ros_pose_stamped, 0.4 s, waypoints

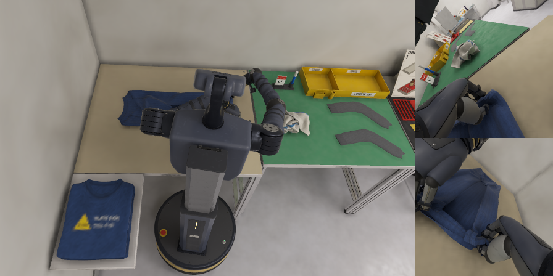R 617 -84 16, -1 10 -99, -16 98 10, 2, tips 16 39 123, 21 56 125, 4 56 123, -12 54 122, -28 56 110. L 432 -111 15, 0 1 -100, -15 99 1, 3, tips 15 -43 121, 21 -60 125, 4 -62 125, -13 -58 122, -28 -58 109. Base. Camera -618 9 1338, 57 0 -82, 12 -99 9
right_pose: {position: {x: 0.6171, y: -0.0843, z: 0.0156}, orientation: {x: -0.078, y: 0.996, z: 0.052, w: 0.000}}
right_gripper: {position: 0.0018}
right_thumb: {thumb_x: 0.0160, thumb_y: 0.0393, thumb_z: 0.1228}
right_index: {index_x: 0.0209, index_y: 0.0564, index_z: 0.1245}
right_middle: {middle_x: 0.0039, middle_y: 0.0558, middle_z: 0.1232}
right_ring: {ring_x: -0.0125, ring_y: 0.0539, ring_z: 0.1219}
right_little: {little_x: -0.0276, little_y: 0.0560, little_z: 0.1096}
left_pose: {position: {x: 0.4323, y: -0.1110, z: 0.0147}, orientation: {x: -0.077, y: 0.997, z: 0.004, w: 0.000}}
left_gripper: {position: 0.0032}
left_thumb: {thumb_x: 0.0154, thumb_y: -0.0428, thumb_z: 0.1214}
left_index: {index_x: 0.0213, index_y: -0.0605, index_z: 0.1251}
left_middle: {middle_x: 0.0043, middle_y: -0.0616, middle_z: 0.1246}
left_ring: {ring_x: -0.0129, ring_y: -0.0578, ring_z: 0.1222}
left_little: {little_x: -0.0277, little_y: -0.0582, little_z: 0.1091}
base: {forward: 0.0000, left: 0.0000, turn_left: 0.000}

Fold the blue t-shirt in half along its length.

right_pose: {position: {x: 0.6167, y: -0.0797, z: 0.0244}, orientation: {x: -0.078, y: 0.996, z: 0.051, w: -0.006}}
right_gripper: {position: 0.0000}
right_thumb: {thumb_x: 0.0170, thumb_y: 0.0563, thumb_z: 0.1168}
right_index: {index_x: 0.0204, index_y: 0.0474, index_z: 0.1213}
right_middle: {middle_x: 0.0039, middle_y: 0.0528, middle_z: 0.1232}
right_ring: {ring_x: -0.0124, ring_y: 0.0533, ring_z: 0.1217}
right_little: {little_x: -0.0276, little_y: 0.0550, little_z: 0.1096}
left_pose: {position: {x: 0.4336, y: -0.1052, z: 0.0252}, orientation: {x: -0.077, y: 0.997, z: 0.006, w: -0.003}}
left_gripper: {position: 0.0000}
left_thumb: {thumb_x: 0.0173, thumb_y: -0.0549, thumb_z: 0.1164}
left_index: {index_x: 0.0206, index_y: -0.0488, index_z: 0.1212}
left_middle: {middle_x: 0.0044, middle_y: -0.0564, middle_z: 0.1226}
left_ring: {ring_x: -0.0127, ring_y: -0.0560, ring_z: 0.1218}
left_little: {little_x: -0.0277, little_y: -0.0572, little_z: 0.1091}
base: {forward: 0.0000, left: 0.0000, turn_left: 0.001}
